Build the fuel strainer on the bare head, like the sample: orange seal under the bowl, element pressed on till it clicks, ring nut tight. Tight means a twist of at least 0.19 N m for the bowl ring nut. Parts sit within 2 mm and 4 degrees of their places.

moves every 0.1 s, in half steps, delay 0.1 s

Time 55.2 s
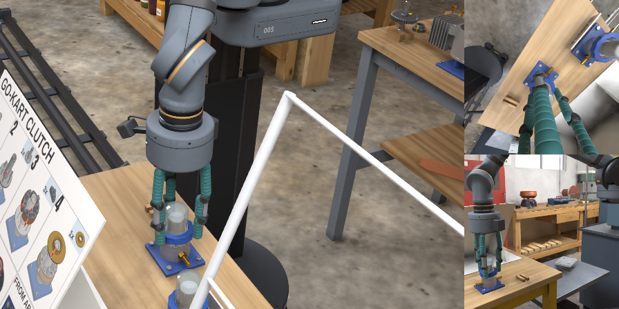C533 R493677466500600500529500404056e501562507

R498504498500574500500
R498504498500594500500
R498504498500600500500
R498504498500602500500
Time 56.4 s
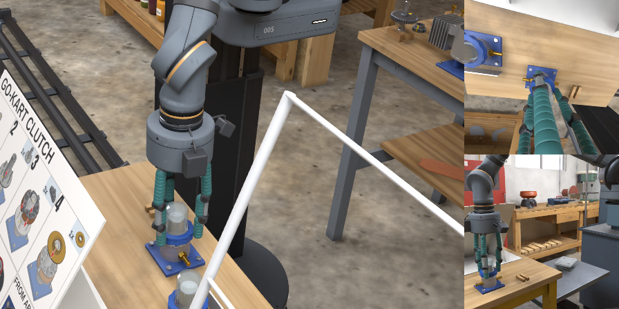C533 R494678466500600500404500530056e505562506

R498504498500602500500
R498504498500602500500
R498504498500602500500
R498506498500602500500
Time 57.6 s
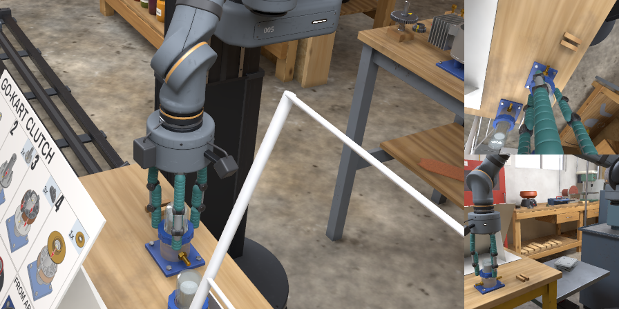C533 R494678466500600500497500600056e508564507

R500504500500590500500
R500504500500600500500
R500504500500602500500
R500504500500602500500
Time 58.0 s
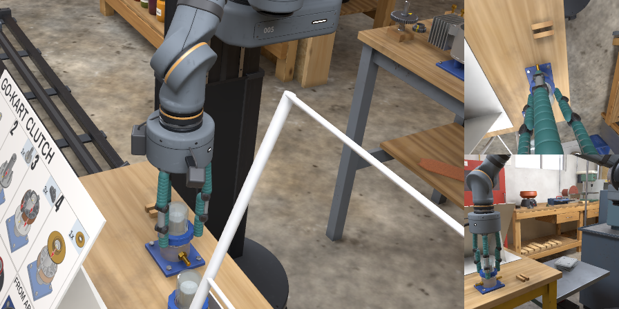C533 R494678466500600500571500571056e510565507

R500504500500602500500
R500504500500602500500
R500504500500600500500
R500504500500594500500
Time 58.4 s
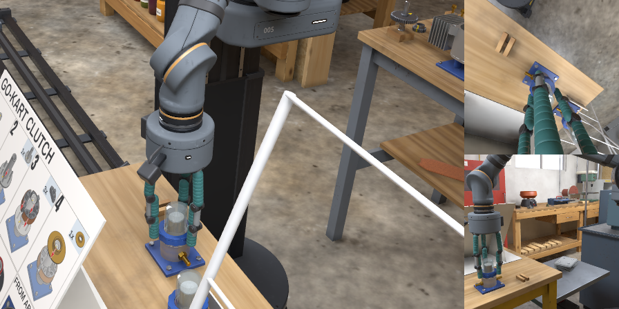C533 R494678466500600500600500503056e511567508

R500504500500580500500
R500504500500546500500
hold
hold
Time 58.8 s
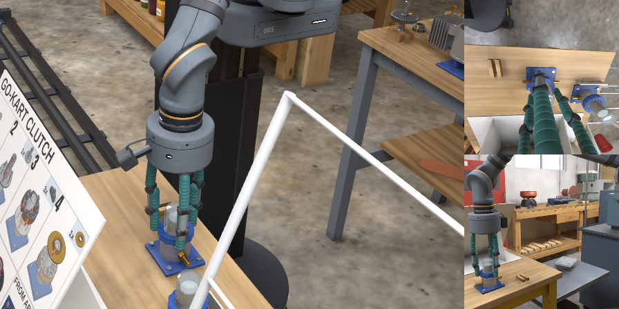C533 R494678466500600500597500475056e512568508

hold
R500502498
R500500498500502500514
R500500498500502500510
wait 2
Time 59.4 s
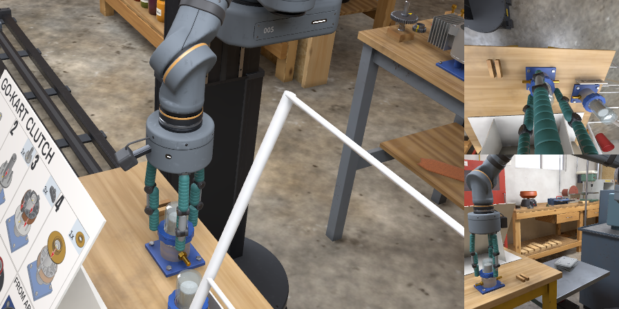C533 R493678466500600500597500474066e512568508

R500500502500492500500
R500500502500454500500
R500500500500414500500
R500502500500394500500
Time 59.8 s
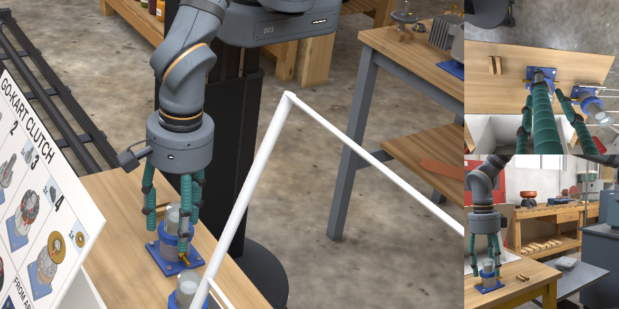C533 R493678466500600500600500508066e511567508

R500502500500392500500
R500500500500392500500
R500500502500392500500
R500500500500392500500
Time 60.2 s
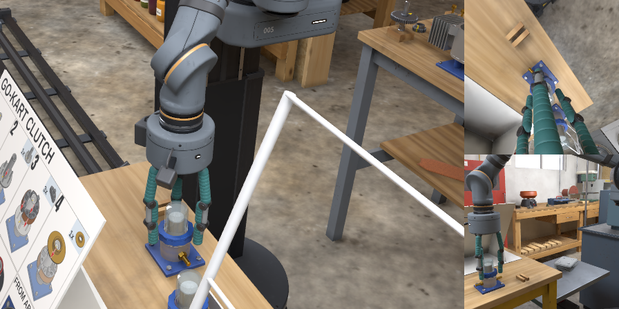C533 R493678466499600500562500579066e510565507

R500500500500392500500
R500500500500392498500
R500500500500392498500
R500500500500392500500
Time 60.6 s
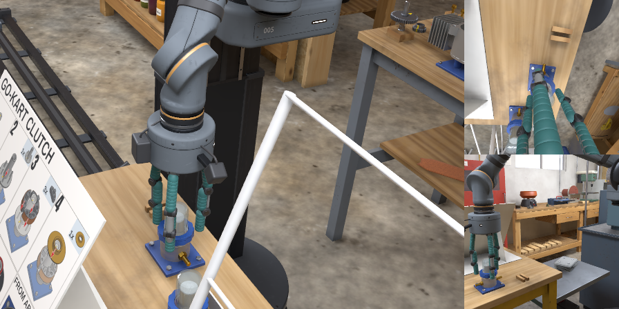C533 R493678466500600500484500599066e508564507

R500500500500392500500
R500500500500394500500
R500502500502394500500
R500500500502392500500
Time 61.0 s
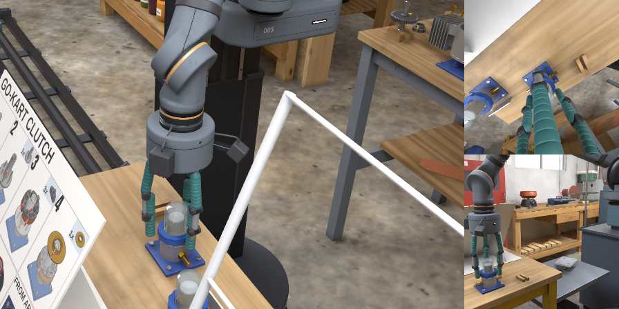C533 R493678466500600500423500564066e507563506

R500500500500392500500
R500500500500392500500
R500500500500392500500
R500500500500392500500
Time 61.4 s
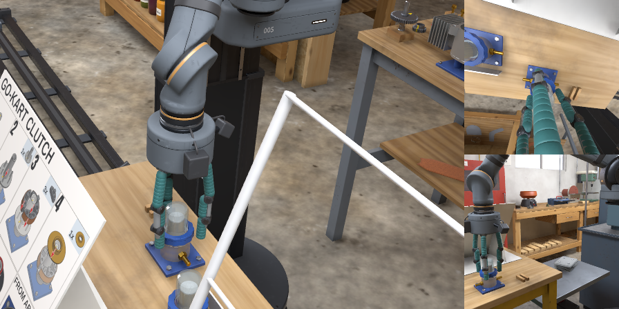C533 R494678466499600500403499477066e505562506

R500500500500392500500
R500500500502392500500
R500500500502394500500
R500500500500394500500
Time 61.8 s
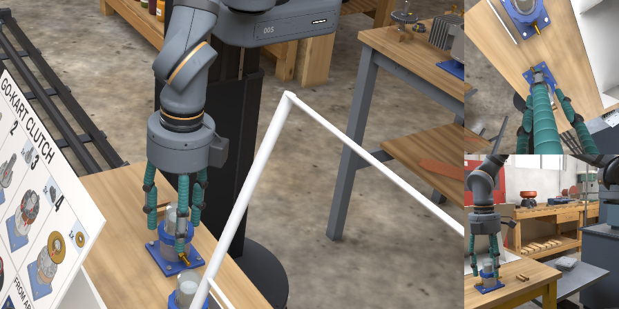C533 R494678466499600500450500413066e503562506

R500500500500392500500
R500498500502392500500
R500500500502392500500
R500502500500392500500
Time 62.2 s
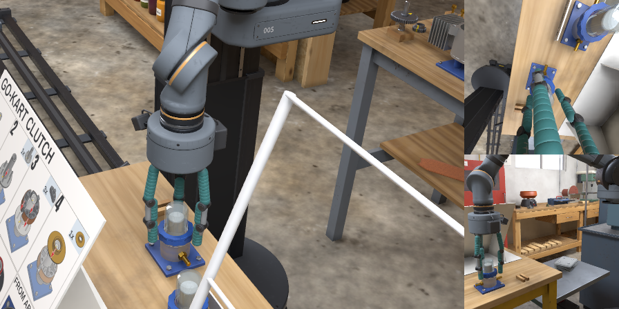C533 R494678466499600500530500405066e502562506

R500500500500400498500
R500500500500438500500
R500500500500478500500
hold
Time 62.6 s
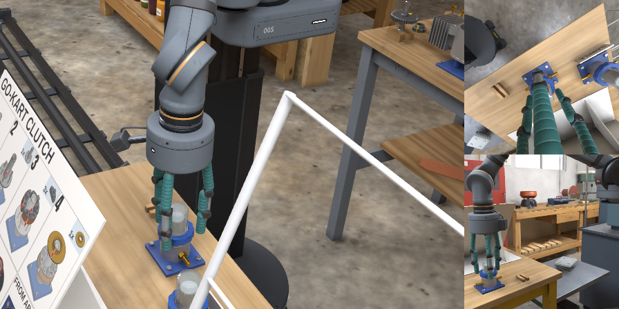C533 R493678466500600500571500430066e501562507

hold
R500500500500502500485
hold
R500500500
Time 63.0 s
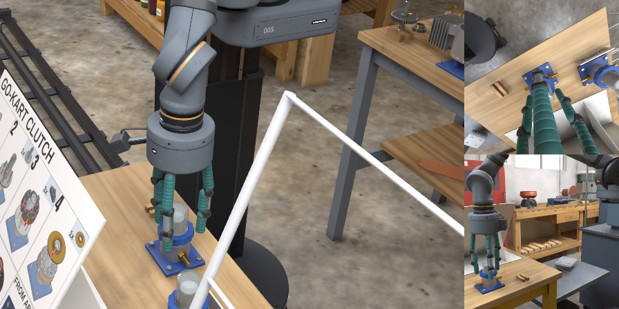C533 R494678466500600500571500430060e501562507

hold
hold
hold
R500500500500500500494
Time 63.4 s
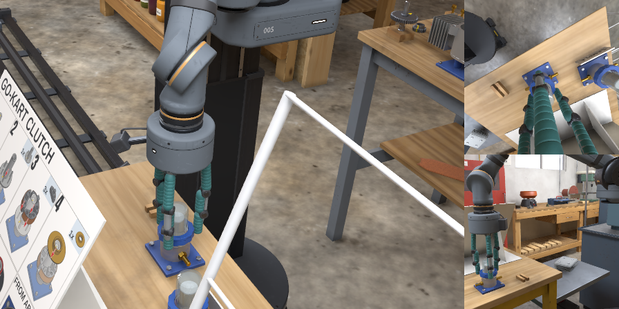C533 R494678466500600500571500430056e501562507

hold
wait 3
R500500500500508500500
R500502500500522500500
R500504500500548500500
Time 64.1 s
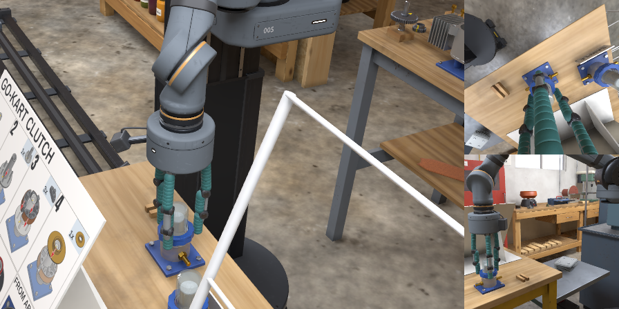C533 R494678466500600500565500424056e501562507

R500504500500578500500
R500504500500596500500
R500504500498600500500
R500504500498600500500
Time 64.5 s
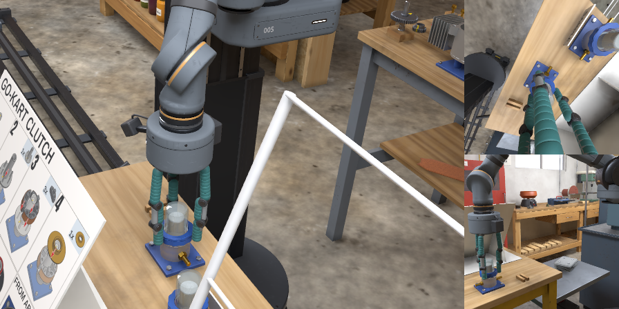C533 R494678466500600500496500400056e502562506

R500504500500602500500
R500504500500602500500
R500504500500602500500
R500502500500602500500
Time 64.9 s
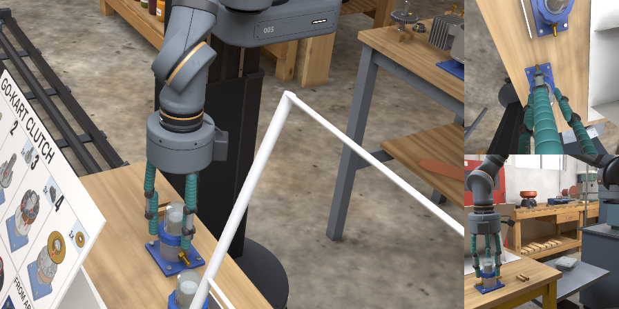C533 R494678466500600500428500431056e503562506

R500504500500600500500
R500504500500600500500
R500502498500600500500
R500502498500602500500
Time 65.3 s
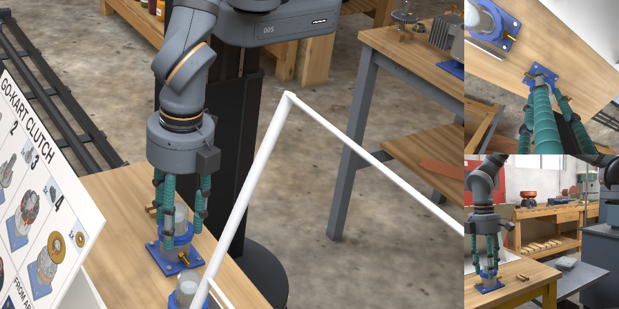C533 R494678466500600500400500491056e505563506

R500504498500602500500
R500504500500600500500
R500502498500600500500
R500502498500600500500
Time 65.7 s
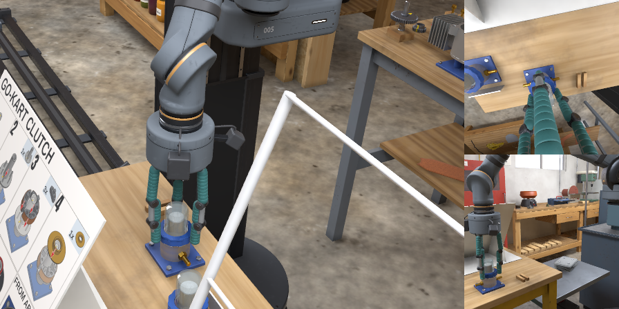C533 R494678466500600500428500570056e507563506

R500504498500600500500
R500504498500600500500
R500502498500574500500
R500502500500532500500
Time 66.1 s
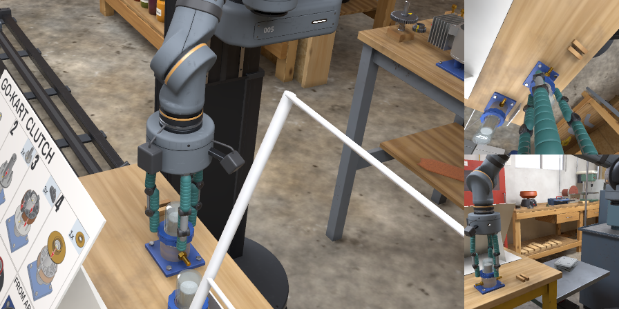C533 R494678466500600500481500598056e508564507

hold
R500502498500500500500
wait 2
R500502500500510500500
R500504500500526500500
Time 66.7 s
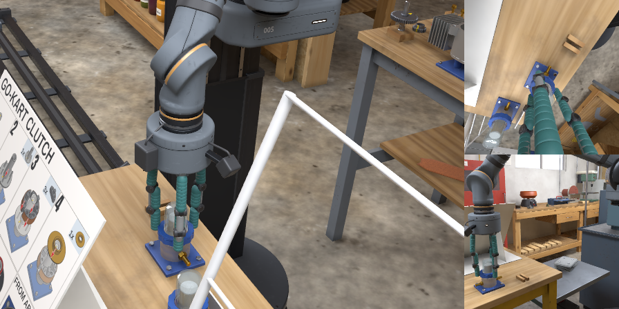C533 R494678466500600500485500599056e508564507

R500504500500550500500
R500504500500578500500
R500504500500596500500
R500502500500602500500
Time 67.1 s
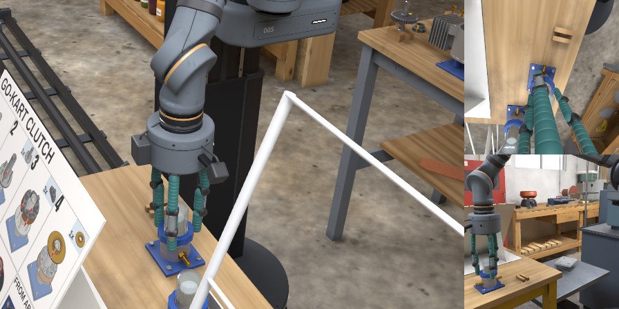C533 R494678466500600500537500593056e510565507

R500502500500602500500
R500504500500600500500
R500504500500600500500
R500502500500602500500
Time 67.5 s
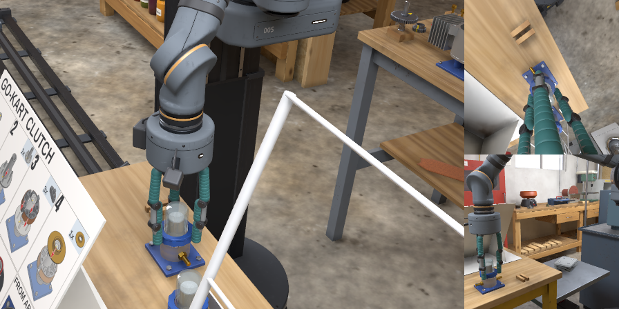C533 R494678466500600500587500549056e511567508

R500502500500600500500
R500504500500596500500
R500504500500582500500
R500502500500546500500
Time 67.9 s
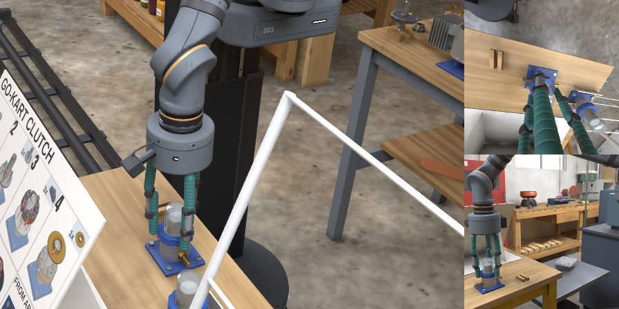C533 R494678466500600500598500478056e512569509

hold
hold
hold
R500502498500500500514
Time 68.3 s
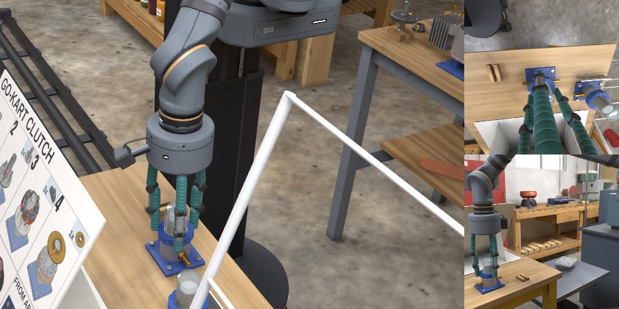C533 R494678466500600500594500466056e513569509

R500502498500500500510
hold
hold
R500498500500492500500
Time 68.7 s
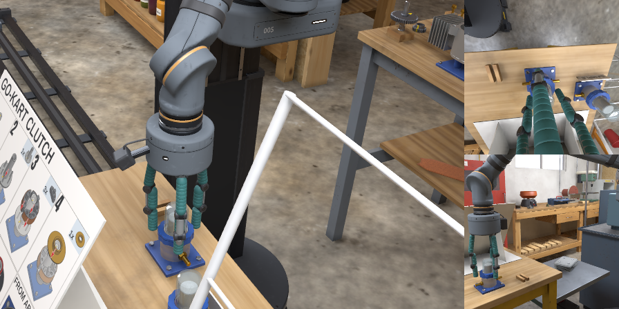C533 R493679466500600500594500466066e513569509

R500498500500454500500
R500500500500412500500
R500502500500394500500
R500500500500392500500
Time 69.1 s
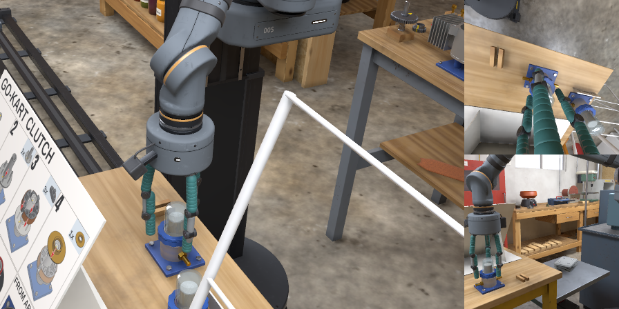C533 R493679466500600500598500520066e512568508

R500500502500392500500
R500500500500392500500
R500500500500392500500
R500500500500392500500
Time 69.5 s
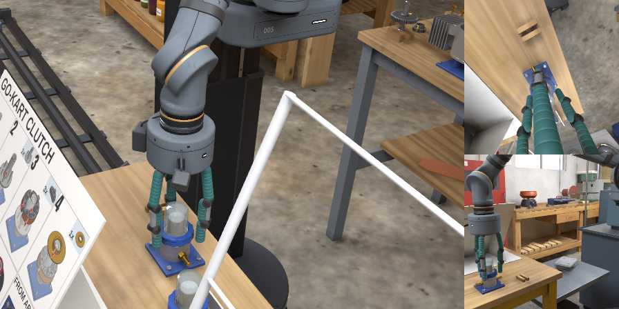C533 R494679466499600500552500586066e510566507

R498500502500394500500
R500500500500394498500
R500500500500392498500
R500500500500392500500
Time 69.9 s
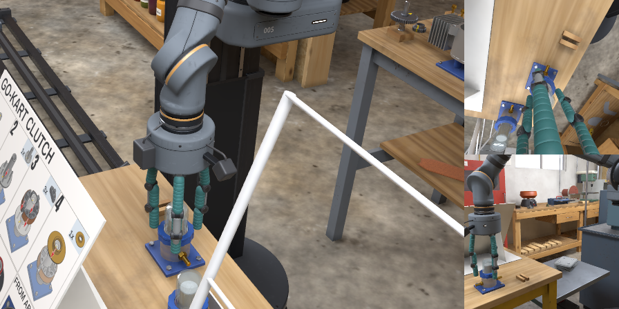C533 R493679466500600500463500593066e508564507

R500500500500392500500
R500500500502392500500
R500500500502392500500
R500500500500392500500
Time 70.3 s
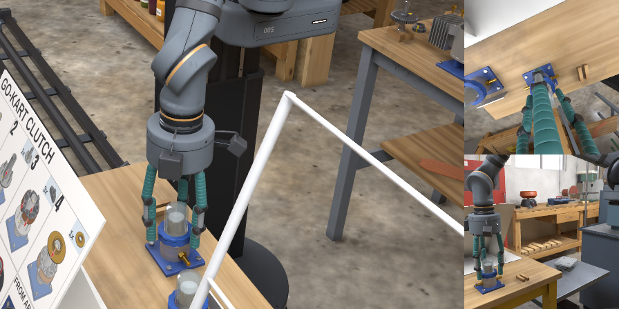C533 R494679466500600500407500536066e507563506

R500500500500392500500
R500500500500392500500
R500500500500392500500
R500500500500394500500
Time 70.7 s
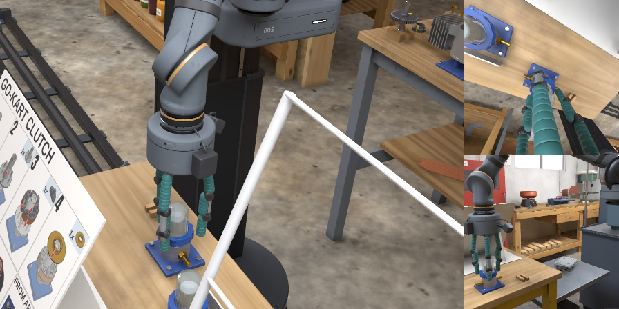C533 R493679466499600499410499456066e505562506

R500500500502394500500
R500500500502392500500
R500500500500392500500
R500500500500392500500
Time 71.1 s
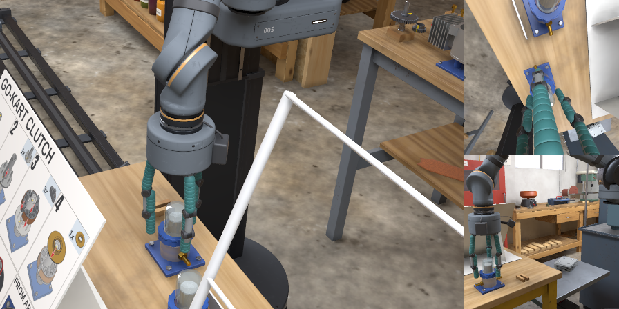C533 R494679466499600500471499404066e503562506

R500500500500392500500
R498500500500392500500
R498500500502392500500
R500500500502400500500
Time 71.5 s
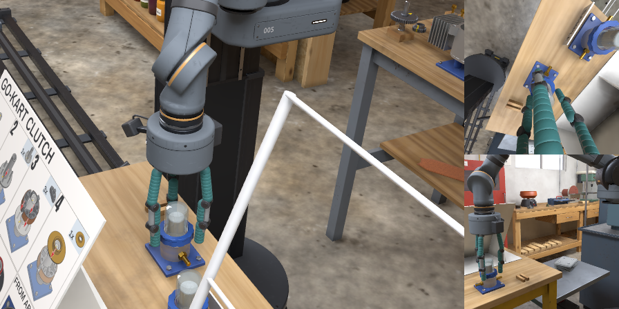C533 R493678466500600500550500413066e502562506

R500500500500438500500
R500500500
R500500502500498500500
hold
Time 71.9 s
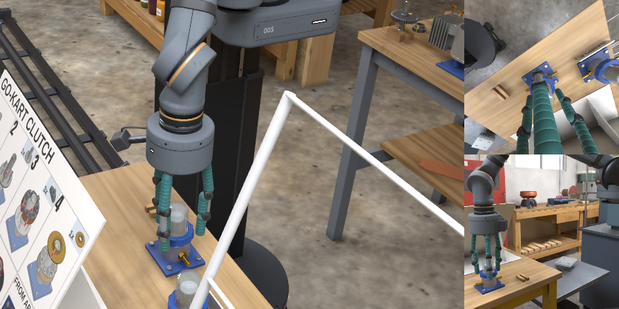C533 R493679466500600500565500424066e501562506

R500500500500500500485
hold
hold
hold
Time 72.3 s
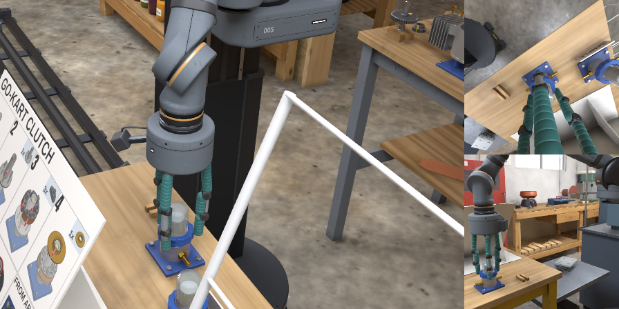C533 R493679466500600500565500424056e501562506

hold
hold
R500500500500502500494
hold
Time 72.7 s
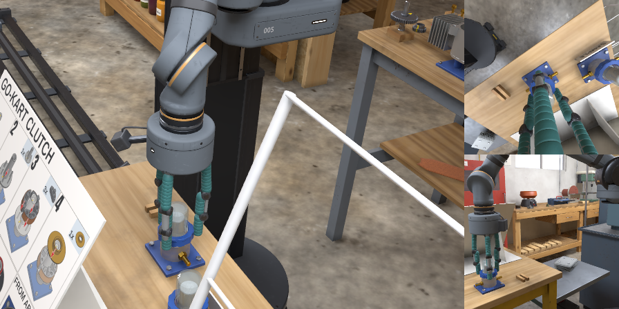C533 R493678466500600500564500424056e501562506

R500500500500500500500
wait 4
R500502500500508500500
R500502500500522500500
R500502500500540500500
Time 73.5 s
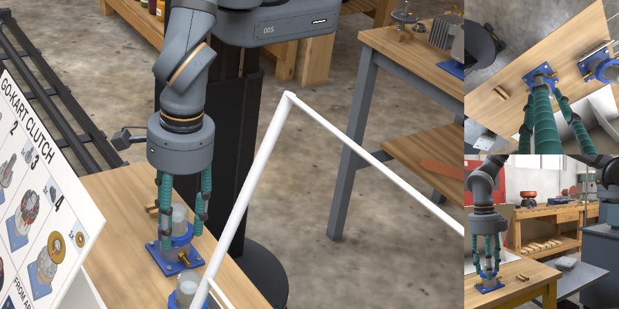C533 R494679466500600500561500421056e501562506

R500504500500554500500
R500502500500562500500
R500502500500564500500
R500502500500564500500
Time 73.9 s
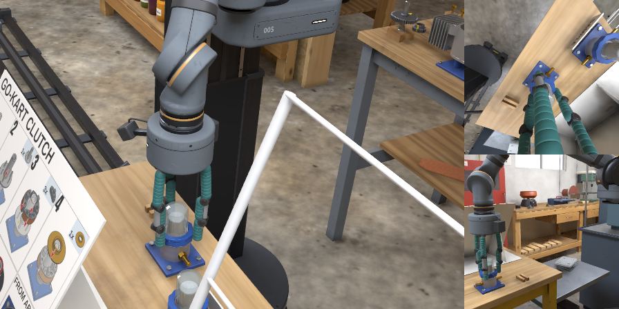C533 R494679466500600500518500402056e502562506

R498502500500564500500
R498502500500564500500
R498502500500564500500
R500502500500564500500
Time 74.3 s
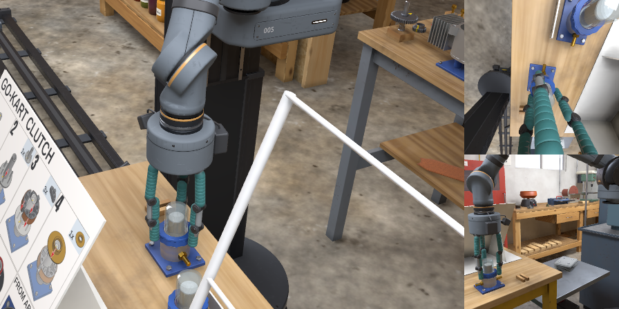C533 R494679466500600500469500405056e503562506

R500502500500564500500
R498502500500564500500
R498502500498564500500
R498502500498564500500
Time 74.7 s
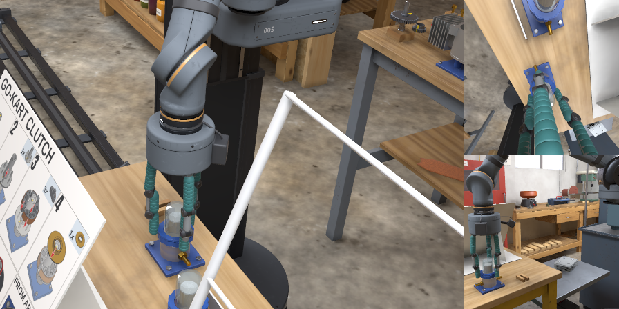C533 R494679466500600500428500430056e504562506

R498502500500564500500
R498502500500564500500
R498502500500564500500
R498502500500564500500
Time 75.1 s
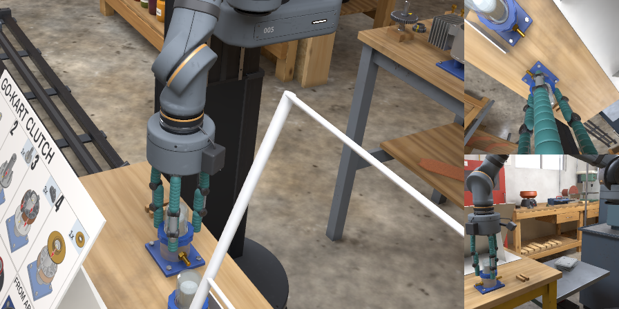C533 R494679466500600500404500472056e505563506

R498502500498564500500
R498502500500564500500
R498502500500562500500
R498502500498562500500
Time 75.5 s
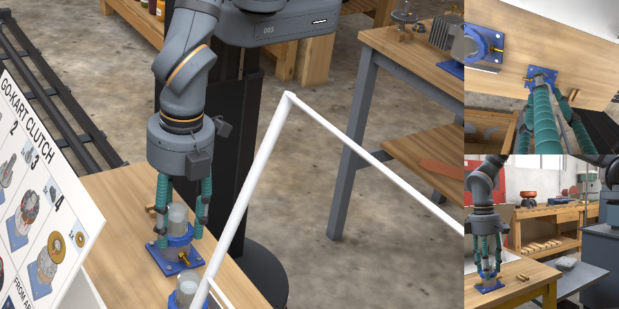C533 R494679466500600500401500515056e506563506

R498502500500564500500
R498502500500564500500
R498502500498564500500
R498502500498564500500
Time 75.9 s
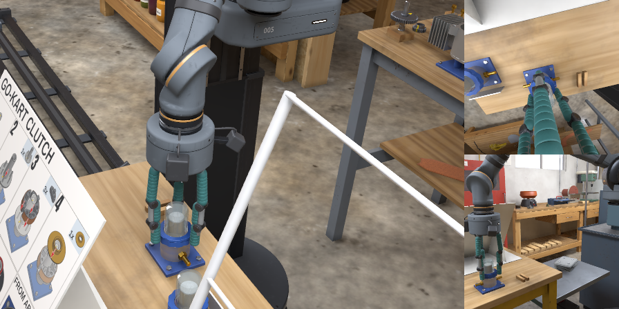C533 R494679466500600500419500559056e507564506

R498502500500564500500
R498502500500564500500
R498500500498564500500
R498502500500564500500
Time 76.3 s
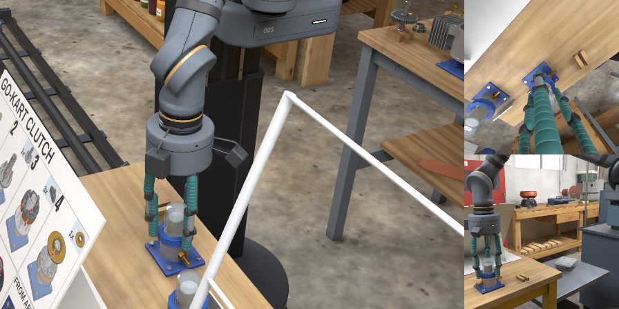C533 R494679466500600500462500593056e508565506

R498502500500564500500
R498502500498564500500
R498502500500564500500
R498502500500564500500
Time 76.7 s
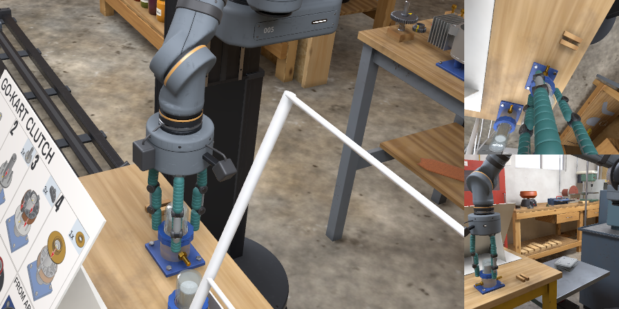C533 R493679466500600500505500600056e509565507

R498502500500562500500
R500500500500562500500
R500502500500564500500
R500502500500564500500
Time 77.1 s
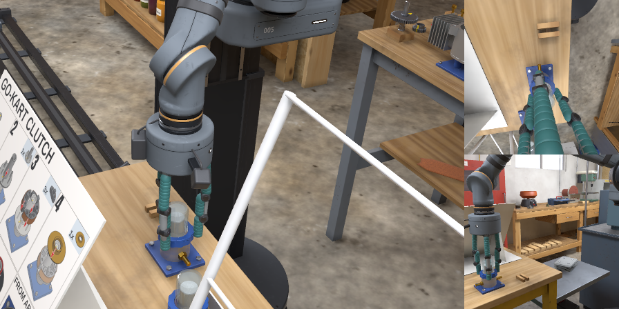C533 R493679466500600500550500586056e510566507

R498502500500564500500
R498502500500564500500
R500502500500564500500
R500502500500564500500
